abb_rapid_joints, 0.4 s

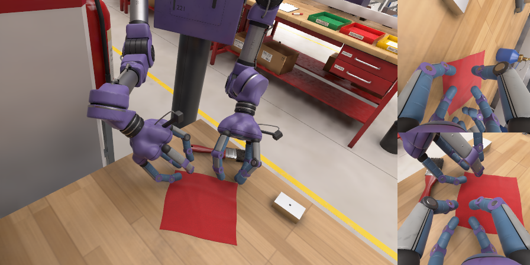R joints 45 -16 56 79 -123 95, 670 107 954, -14 72 -68, 79 -34 -52, 40, tips 0 -30 179, 30 0 179, 0 30 179, -30 0 179. L joints 9 -3 115 26 -96 -107, 662 247 957, 70 1 -72, 50 71 49, 54, tips 0 37 179, 37 0 179, 0 -37 178, -38 0 179. Camera 1151 152 1506, -76 -3 -65, -18 97 16
T_ROB_R: MoveAbsJ [45.1,-16.2,55.6,78.8,-123.0,95.0], vmax, fine, tool0;
T_ROB_R: g_MoveTo 40.1;
T_ROB_R: Set_thumb [0.0,-30.1,178.8];
T_ROB_R: Set_index [29.7,0.0,179.0];
T_ROB_R: Set_middle [0.0,29.7,179.0];
T_ROB_R: Set_ring [-29.7,0.0,179.0];
T_ROB_L: MoveAbsJ [8.6,-3.3,115.4,25.6,-95.7,-107.0], vmax, fine, tool0;
T_ROB_L: g_MoveTo 54.3;
T_ROB_L: Set_thumb [0.0,37.1,178.7];
T_ROB_L: Set_index [36.9,-0.1,178.6];
T_ROB_L: Set_middle [0.1,-36.8,178.4];
T_ROB_L: Set_ring [-37.9,0.0,179.2];

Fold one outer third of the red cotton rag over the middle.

T_ROB_R: MoveAbsJ [44.6,-16.2,55.5,77.9,-122.0,94.4], vmax, fine, tool0;
T_ROB_R: Set_index [29.3,0.0,178.4];
T_ROB_R: Set_middle [0.0,29.3,178.4];
T_ROB_R: Set_ring [-29.3,0.0,178.4];
T_ROB_L: MoveAbsJ [8.0,-3.3,115.2,25.2,-94.6,-107.4], vmax, fine, tool0;
T_ROB_L: g_MoveTo 54.8;
T_ROB_L: Set_thumb [0.0,38.0,178.9];
T_ROB_L: Set_index [37.3,-0.1,178.7];
T_ROB_L: Set_middle [0.2,-37.2,178.5];
T_ROB_L: Set_ring [-37.8,0.0,179.3];
